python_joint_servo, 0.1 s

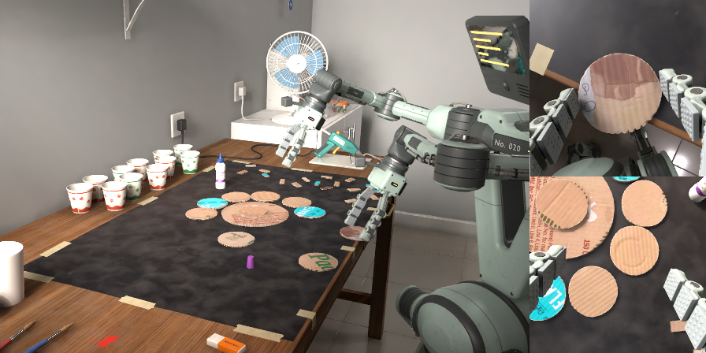R joints 96 96 -77 120 -99 84 39, 475 -471 126, 46 -12 -88, -25 -97 0, 100. L joints 95 -8 -94 109 -114 93 107, 402 -184 17, 46 -8 -88, -17 -98 0, 84. Torso joints 230. Camera 1095 850 508, -38 -88 -29, -92 39 2
right.servo_j([1.677, 1.673, -1.347, 2.100, -1.722, 1.474, 0.676])
right.gripper.move(0.100)
left.servo_j([1.651, -0.137, -1.635, 1.901, -1.989, 1.619, 1.869])
left.gripper.move(0.084)
torso.move(0.230)

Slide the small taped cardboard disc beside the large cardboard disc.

left.servo_j([1.651, -0.132, -1.636, 1.891, -1.993, 1.601, 1.834])
left.gripper.move(0.076)
